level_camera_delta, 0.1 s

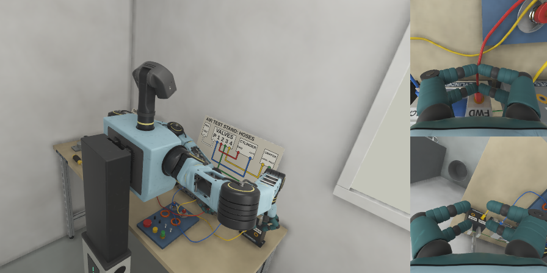R 304 635 679, 0 100 0, -98 0 22, 22, tips 19 -19 109, 19 19 109, -19 19 109, -19 -19 109. L 136 812 939, 4 100 4, -74 0 68, 0, tips 19 5 109, 19 -8 109, -19 -7 109, -19 6 109. Base. Camera 856, 6 39 92, 99 -15 0

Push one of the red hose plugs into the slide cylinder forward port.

R501500500500500500501t500500500i500501500m500500500r500500500 L505500506500500500500t500495496i500509493m500508494r500492494 B500500500
